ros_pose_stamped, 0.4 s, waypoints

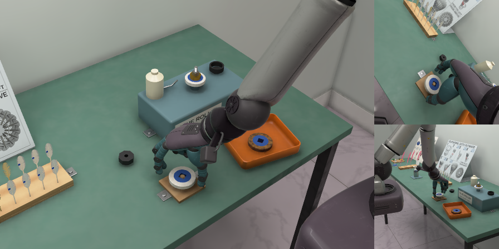R 423 208 36, 0 0 -100, 83 56 0, 75, tips 15 2 124, 24 92 126, 7 92 126, -10 40 66, -21 39 59. Camera -166 581 791, 63 -41 -66, -51 -86 4
pose: {position: {x: 0.4231, y: 0.2081, z: 0.0359}, orientation: {x: -0.471, y: -0.882, z: -0.001, w: 0.002}}
gripper: {position: 0.0749}
thumb: {thumb_x: 0.0150, thumb_y: 0.0018, thumb_z: 0.1244}
index: {index_x: 0.0241, index_y: 0.0917, index_z: 0.1257}
middle: {middle_x: 0.0067, middle_y: 0.0915, middle_z: 0.1256}
ring: {ring_x: -0.0103, ring_y: 0.0404, ring_z: 0.0661}
little: {little_x: -0.0215, little_y: 0.0394, little_z: 0.0594}

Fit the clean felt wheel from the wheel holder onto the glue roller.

pose: {position: {x: 0.4221, y: 0.2082, z: 0.0312}, orientation: {x: -0.471, y: -0.882, z: -0.001, w: 0.001}}
gripper: {position: 0.0736}
thumb: {thumb_x: 0.0150, thumb_y: 0.0041, thumb_z: 0.1244}
index: {index_x: 0.0240, index_y: 0.0903, index_z: 0.1257}
middle: {middle_x: 0.0067, middle_y: 0.0891, middle_z: 0.1256}
ring: {ring_x: -0.0103, ring_y: 0.0405, ring_z: 0.0663}
little: {little_x: -0.0208, little_y: 0.0389, little_z: 0.0594}
